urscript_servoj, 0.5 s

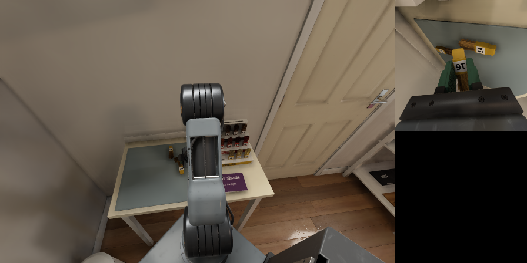R joints 44 32 137 130 28 -45, 386 -220 90, 59 -7 -81, -64 57 -52, 23. Torso joints 592. Base. Head -48 44. Camera -5 106 783, 48 -53 -70, -74 -67 0
servoj([0.7632, 0.5506, 2.3849, 2.2698, 0.4804, -0.7924])
rq_move(193)
set_torso([0.592])
set_base([0.000, 0.000, 0.0000])
set_head([-0.8353, 0.7725])

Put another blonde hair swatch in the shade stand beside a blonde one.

servoj([1.0806, 0.6165, 2.4538, 2.3551, 0.8605, -0.4520])
rq_move(217)
set_base([0.000, 0.000, -0.0002])
